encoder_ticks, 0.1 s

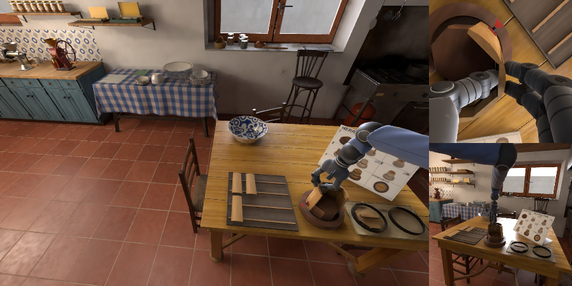R joints 81 44 -99 88 -68 -4 74, 833 -297 973, 6 10 -99, 51 85 12, 2, tips 0 -12 175, 15 13 178, -15 13 177. Torso joints 915. Base. Camera 137 21 1738, 70 27 -66, 35 -94 -1
2972,2546,923,3045,1271,2000,2889,2,0,-12,175,15,13,178,-15,13,177,915,0,0,2048

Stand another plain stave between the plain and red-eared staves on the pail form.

2972,2547,923,3045,1272,2000,2889,0,0,-4,172,15,5,175,-15,5,174,915,0,0,2048
